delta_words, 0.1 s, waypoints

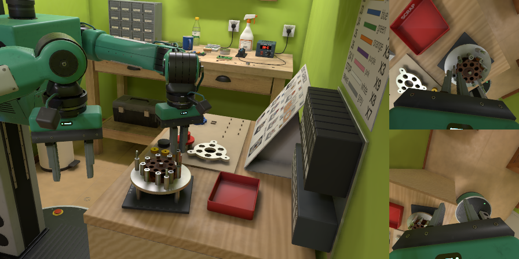R -203 321 502, 0 100 0, -96 0 -28, 46. L -20 378 727, 0 100 1, -90 0 -44, 12. Camera 503, 2 41 91, 100 -6 0

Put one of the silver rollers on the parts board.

R right 0 tipaway 0 L up 3 tipaway 0 close 2
